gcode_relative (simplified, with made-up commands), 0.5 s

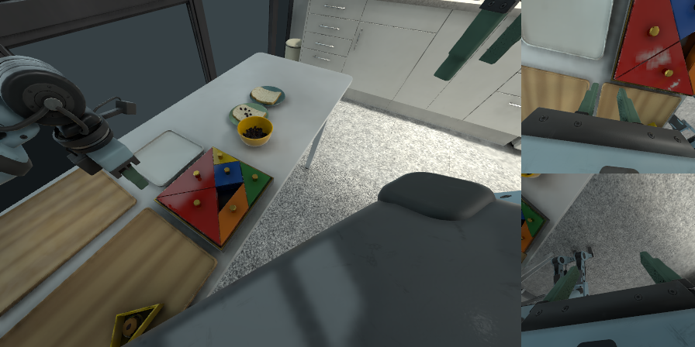R 323 -446 332, 0 0 -100, 0 -100 0, 110. L 538 122 113, 0 -1 -100, -87 -49 0, 34. Base. Camera 210 -33 445, 52 -26 -81, -45 -89 0

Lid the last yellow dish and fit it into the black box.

T2 G91 G1 X14.7 Y121.0 Z0.0 A0.0 B-0.4 C2.9 S34.4
